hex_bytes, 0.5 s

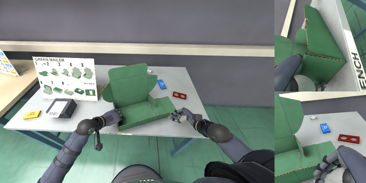R 198 532 281, -65 74 17, 26 1 96, 0, tips 15 40 123, 21 54 124, 4 56 124, -13 57 122, -28 59 109. L -140 602 308, -11 86 50, -93 9 -36, 4, tips 16 -50 122, 21 -67 125, 4 -70 124, -13 -72 122, -27 -75 109. Base. Head -10 48. Camera 623, 0 74 67, 100 0 0

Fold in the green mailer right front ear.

6E0827962800800800FFF8108397EB7F47D87EE8007E77FE800800800800800800800800800800800800FFF800800800800800800800800800800800800800800800800800800800800
